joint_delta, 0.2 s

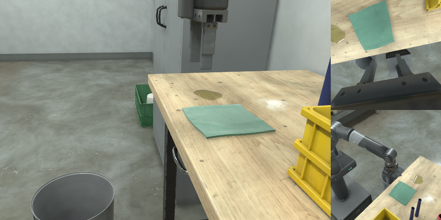R joints -8 30 7 75 -4 75 13, 676 134 1052, 0 0 -100, 3 -100 0, 56. Camera 508 -379 1164, 18 91 -38, 98 -19 2

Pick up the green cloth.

R485578499405493518505500
